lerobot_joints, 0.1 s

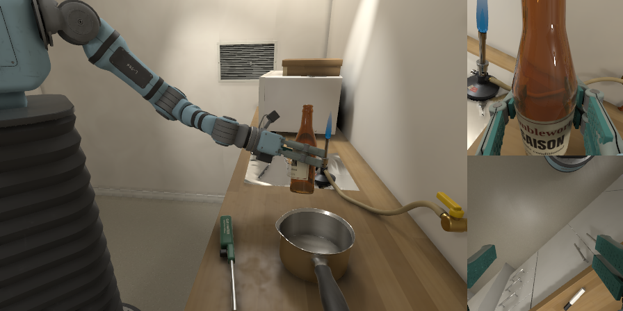R joints 70 0 45 0 -115 0, 553 -211 226, 0 0 -100, 0 100 0, 120. L joints 0 44 83 -26 -49 -77, 432 631 129, 57 76 -32, 81 -46 35, 58. Torso joints 487. Camera 817 106 383, -75 54 -37, 59 81 -2
{"right_j1.pos": 69.9, "right_j2.pos": 0.0, "right_j3.pos": 45.1, "right_j4.pos": -0.1, "right_j5.pos": -115.0, "right_j6.pos": 0.0, "right_grip.pos": 100, "left_j1.pos": -0.1, "left_j2.pos": 43.9, "left_j3.pos": 82.8, "left_j4.pos": -26.0, "left_j5.pos": -48.8, "left_j6.pos": -77.4, "left_grip.pos": 48, "t1.pos": 487.4}

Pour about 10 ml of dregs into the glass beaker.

{"right_j1.pos": 69.8, "right_j2.pos": 0.0, "right_j3.pos": 45.3, "right_j4.pos": 0.0, "right_j5.pos": -115.1, "right_j6.pos": -0.1, "right_grip.pos": 100, "left_j1.pos": 0.2, "left_j2.pos": 45.4, "left_j3.pos": 85.4, "left_j4.pos": -18.5, "left_j5.pos": -54.1, "left_j6.pos": -74.0, "left_grip.pos": 40, "t1.pos": 487.5}
